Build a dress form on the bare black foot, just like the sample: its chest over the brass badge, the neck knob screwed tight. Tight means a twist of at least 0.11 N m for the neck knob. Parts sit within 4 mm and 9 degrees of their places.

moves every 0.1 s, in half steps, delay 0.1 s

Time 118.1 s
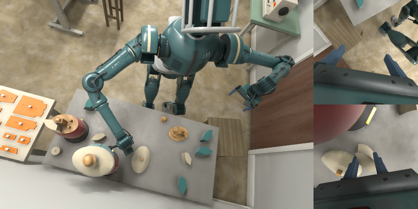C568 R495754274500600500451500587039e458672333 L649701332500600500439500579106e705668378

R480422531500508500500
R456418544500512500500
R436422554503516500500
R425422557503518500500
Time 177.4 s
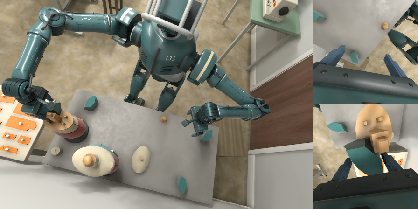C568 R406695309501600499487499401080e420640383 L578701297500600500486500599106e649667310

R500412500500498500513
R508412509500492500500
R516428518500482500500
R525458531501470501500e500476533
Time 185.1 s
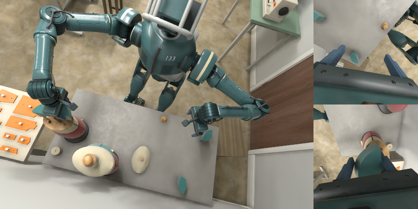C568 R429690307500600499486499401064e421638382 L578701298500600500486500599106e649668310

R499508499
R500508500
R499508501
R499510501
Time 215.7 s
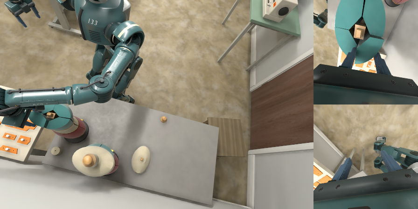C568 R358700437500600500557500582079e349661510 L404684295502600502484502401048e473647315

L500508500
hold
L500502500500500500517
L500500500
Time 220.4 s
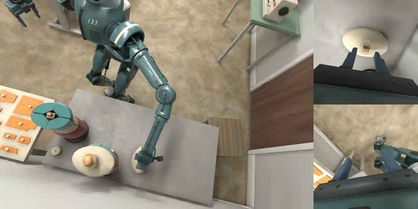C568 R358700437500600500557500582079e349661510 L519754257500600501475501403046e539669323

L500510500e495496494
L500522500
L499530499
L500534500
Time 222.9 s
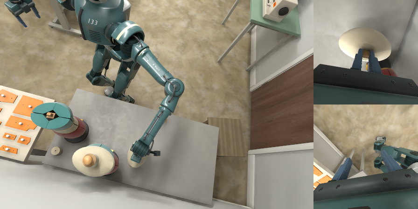C568 R358700437500600500557500582079e349661510 L511733268500600500456500410017e550667332

L441412560503532500500
L440414559501532499500
L440414559501532499500
L436410560503534500500
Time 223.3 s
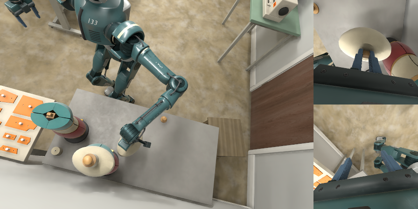C568 R358700437500600500557500582079e349661510 L498714281501600500436500423017e551667333

L436410557503534500500
L431406548501534501500
L428406540501534501500
L424406533503534500500e444456461
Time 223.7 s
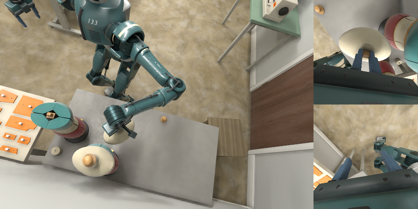C568 R358700437500600500557500582079e349661510 L484694291500600500419500442017e545663327

L423406525501532499500
L422408518500530500500
L417414512500530500500
L408424507500532500500e416434475
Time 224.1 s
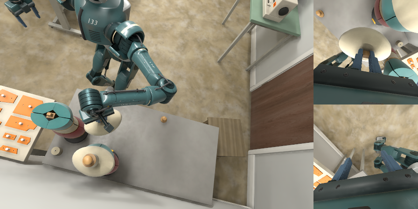C568 R358700437500600500557500582079e349661510 L469676295501600500408501460017e534654321

L400436508500532500500e416418490
L396446510500532500500e413414502
L389452511501532501500e405418510
L385466509499532501500e399440510
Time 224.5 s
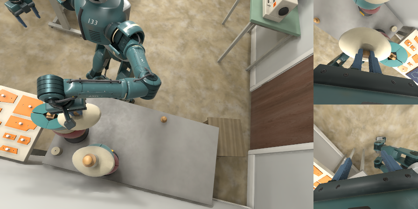C568 R358700437500600500557500582079e349661510 L443661297501600501401502486017e510633318

L385476509499532501500e396462510
L396490510499528501500
L412504506500524500500
L439524504501516501500
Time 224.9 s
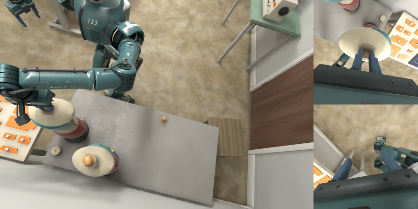C568 R358700437500600500557500582079e349661510 L421658298502600500400502508017e488628320

L463540504500510503500
L483538502
L496528501
L501514501
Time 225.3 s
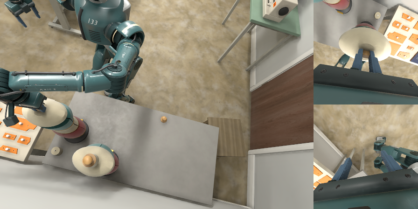C568 R358700437500600500557500582079e349661510 L416665299501600500401501512017e485630319

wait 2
L500500500
hold
L500504500
L500506500500500497500
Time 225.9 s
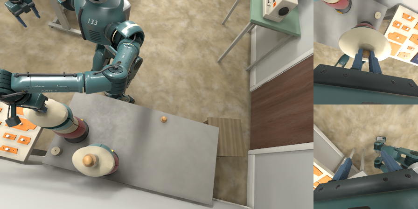C568 R358700437500600500557500582079e349661510 L416666299500600500401500512017e486631318

L500510500
L500512500
L500512500
L500510500
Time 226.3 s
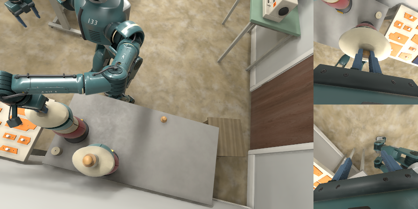C568 R358700437500600500557500582079e349661510 L416669299502600500401502512017e486632318

L500510500
L501510501
L501510501
L501510499
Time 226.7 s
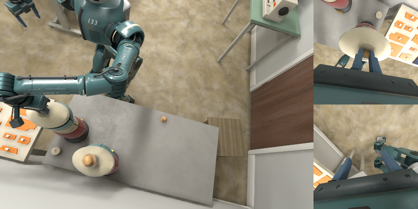C568 R358700437500600500557500582079e349661510 L416671299502600500401502512017e486633317

L501512499e506498500
L500510500
L500504500
L501502501500500500515
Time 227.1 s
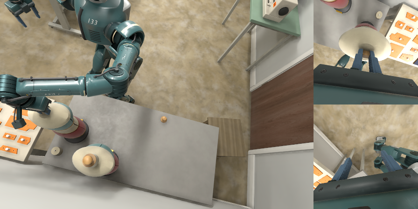C568 R358700437500600500557500582079e349661510 L416673299502600500401502512017e487633317

hold
L500500500
hold
hold
hold
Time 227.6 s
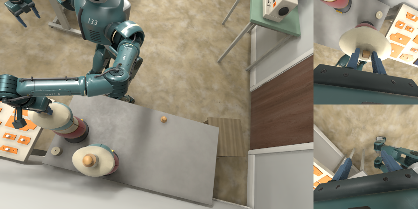C568 R358700437500600500557500582079e349661510 L416674299502600500401502512032e487633317

L500484500
L500468500
L501448501500502500500
L505438503500508500500
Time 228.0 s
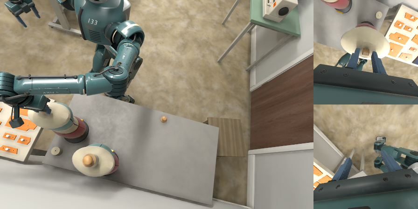C568 R358700437500600500557500582079e349661510 L416669299502600500401502512032e486632318

L515448511500522500500
L527472519500536500500
L541502522500552500500e548504494
L552524528500568500500e564516488
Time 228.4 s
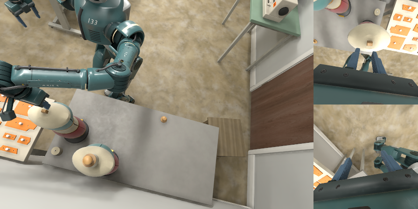C568 R358700437500600500557500582079e349661510 L420660302501600499405501532032e488629319

L559538533500576500500e570528486
L559544536501576501500e570536486
L560550535503576500500e569538490
L562552533501576499500
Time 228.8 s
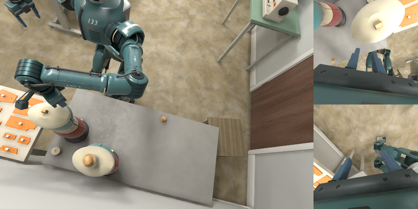C568 R358700437500600500557500582079e349661510 L433668309500600499437501578032e503634317

L563552535501578499500
L562552536501578499500
L563552535501578499500
L562552533501578499500
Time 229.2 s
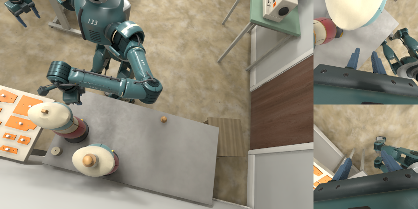C568 R358700437500600500557500582079e349661510 L446680317500600499491501600032e517644316

L562550533500578500500
L561548532500576500500e562534522
L559548533501576499500
L556546533501572499500
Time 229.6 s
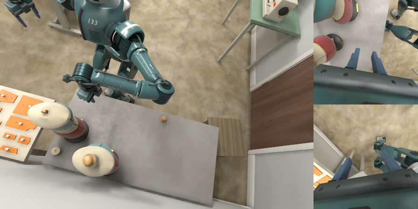C568 R358700437500600500557500582079e349661510 L461692326499600499554501584032e535655321

L549542528501562499500
L540534521501550499500
L526524514500534500500
L515514508500520500500
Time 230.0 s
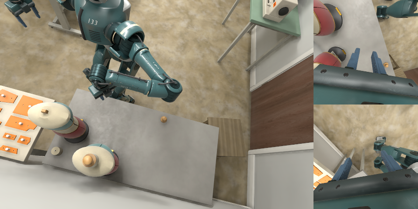C568 R358700437500600500557500582079e349661510 L470700331499600500581501558032e543661326

L507506505500510500500
hold
hold
hold
B500500502
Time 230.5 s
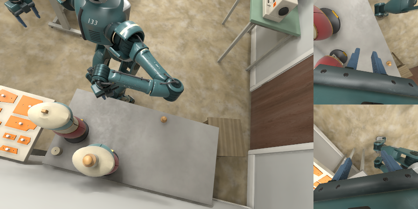C568 R358700437500600500557500582079e349661510 L471701331499600500584501554032e544662327

B500499507
B500497515
B500495523
B499493531
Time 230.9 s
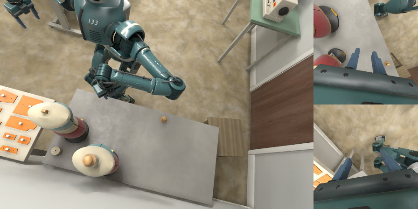C568 R357700434500600500555500584079e347661508 L473701332499600500582501557032e546662329

B499492538
B500490545
B500489551
B500488557
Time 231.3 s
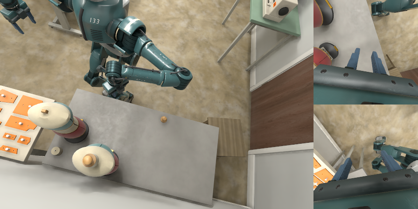C568 R355700424500600500544500590079e337661497 L483701337499600500574501567032e555662342

B500487563
B500486568
B500485572
B500484576
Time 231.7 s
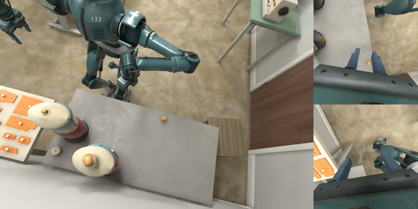C568 R355700405500600500523500597079e320661469 L500701348499600500558501582032e570662372

B500483578
B500482581
B500482582
B500483583
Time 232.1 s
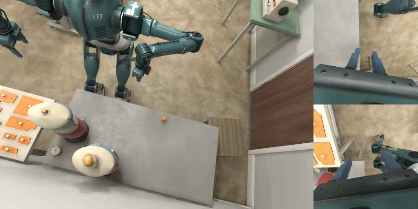C568 R360700384500600500499500600079e310661438 L514701365500600499536501593032e576662404

B500483583
B500483583
B500483580
B500483577
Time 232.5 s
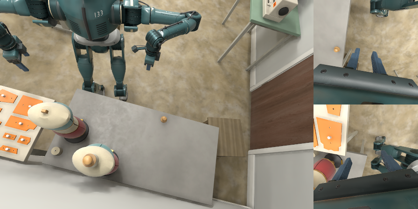C568 R370700366500600500474500597079e309661406 L524701385500600499512501599032e575662438

L500500500501500499500 B500484575
B500485571
B499486566
B499487562
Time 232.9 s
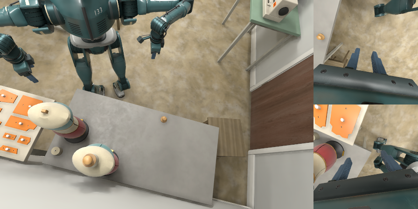C568 R381700353500600500456500590079e312661384 L528701401500600500492500600032e569662460

B500488555
B500490549
B500491543
B500492536
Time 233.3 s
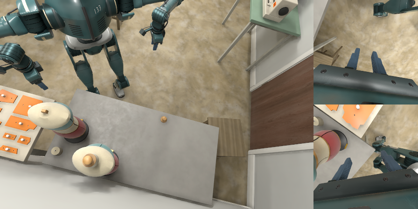C568 R393700344500600500440500580079e321661358 L529701417500600500475500597032e557662485

B500494528
B500496521
B499498512
B499499505
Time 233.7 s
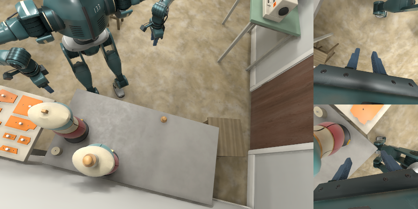C568 R398700341500600500435500576079e325661351 L529701423500600500468500595032e552662493

hold
hold
hold
hold
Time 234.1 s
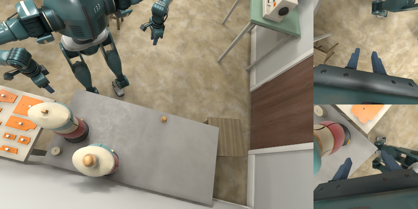C568 R398700341500600500435500576079e325661351 L529701423500600500468500595032e552662493

hold
R491500490500506500500
R480500475500512500500
R464498454500522500500
R450498432500534500500
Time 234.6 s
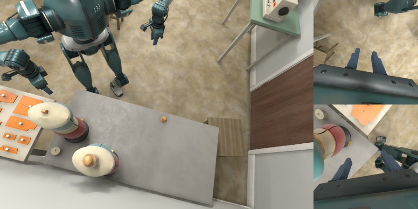C568 R396700338500600500438500579079e324662352 L529701423500600500468500595032e552662493

R443496412500542500500
R444496398500544500500
R451502388499546501500
R461510382499546501500
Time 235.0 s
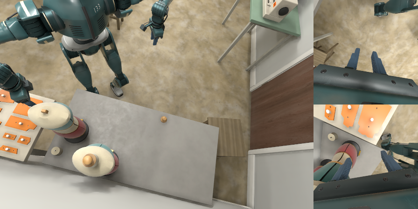C568 R383699317501600501468500595079e321664355 L528701423500600500468500595032e552662493

R477520381499542501500
R492532383499538501500
R510552392499534501500e551480449
R524572406499528501500e554486449
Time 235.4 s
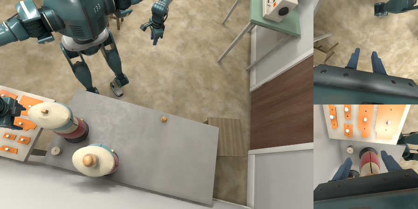C568 R379703295501600501495499600079e327662348 L528701424500600500468500595032e552662493

R532586415497524500500
R537598427497520500500
R543602440497516500500
R547606453497514500500
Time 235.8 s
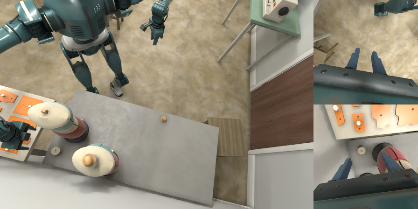C568 R385721276500600501514499599079e340661337 L528701423500600500468500595032e552662493

R543610464497512500500
R537606475500508500500
R528594486500506500500
R517576495
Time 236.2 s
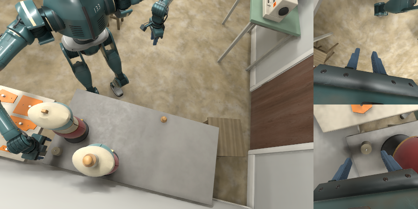C568 R394747268500600501523499597079e357671328 L528701423500600500468500595032e552662493

R508554500
R504534502
R503516500
R503504500
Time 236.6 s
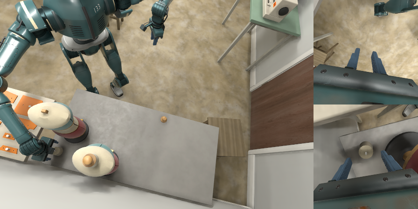C568 R395757268500600500524500597079e359675328 L528701423500600500468500595032e552662493

hold
hold
R500510500
R500524500
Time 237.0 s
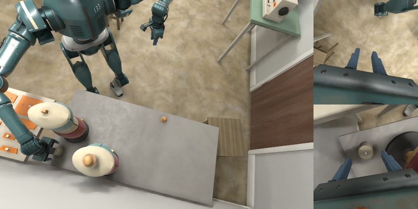C568 R396757268500600500524500597079e359675328 L528701423500600500468500595032e552662493

R500536503
R499540501
R499540501
R501536501
